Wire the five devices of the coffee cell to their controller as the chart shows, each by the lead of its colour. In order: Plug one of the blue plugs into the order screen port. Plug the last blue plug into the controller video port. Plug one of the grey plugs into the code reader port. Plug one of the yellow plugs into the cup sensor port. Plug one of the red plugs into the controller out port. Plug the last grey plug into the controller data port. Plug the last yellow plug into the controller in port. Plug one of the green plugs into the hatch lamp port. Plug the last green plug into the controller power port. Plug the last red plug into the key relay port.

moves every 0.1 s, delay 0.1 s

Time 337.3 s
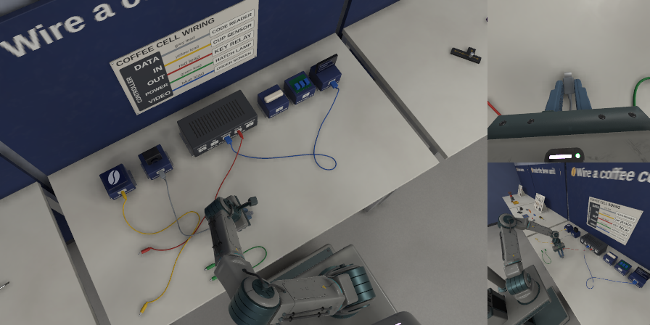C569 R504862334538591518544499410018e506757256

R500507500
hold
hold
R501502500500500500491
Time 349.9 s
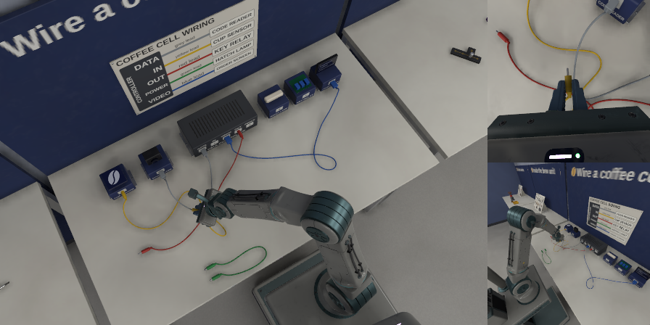C569 R465846339452586517534500594010e548733300

R531501553500525499500
R530502555500525499500
R527504555500525500500
R523507556501526500500
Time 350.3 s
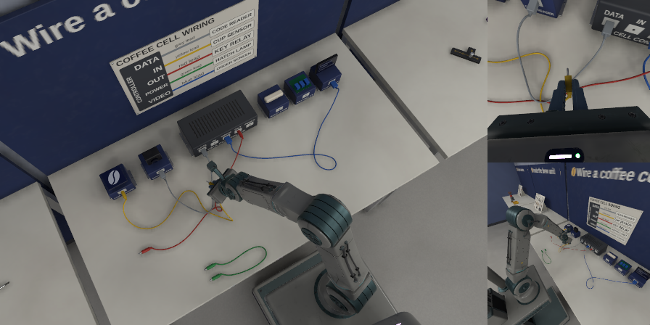C569 R478847364463586535569501572010e545734299

R519510555501525499500
R510513548500520499500
R502514539500514500500
R496513527501508500500
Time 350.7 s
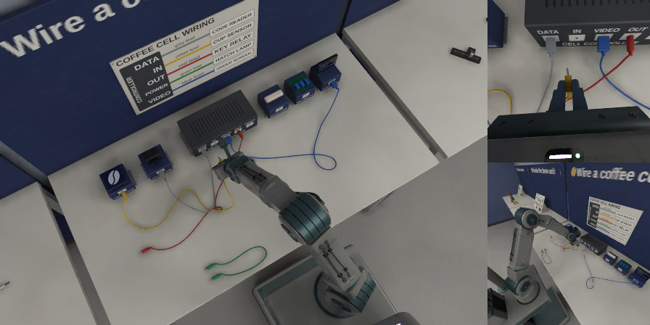C569 R482852382473587542585500553010e534741303

R493511516501504500500
R495506507
hold
hold
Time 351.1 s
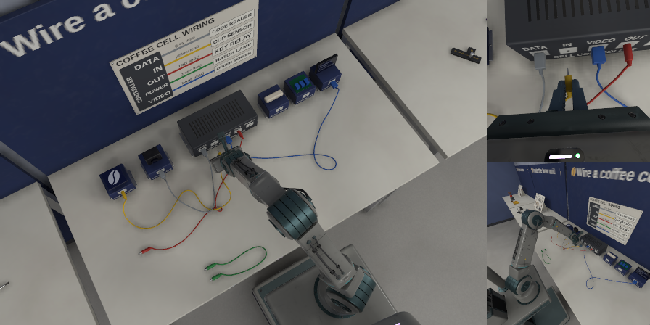C569 R481855386475586544587500550010e530744305

hold
R498501507
R496501513
R494501515
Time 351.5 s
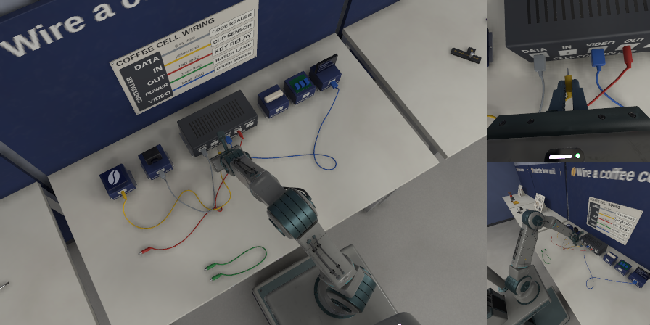C569 R480855389475586544587500550010e529745307

R494500511
R495499508
R496499506
R497499506
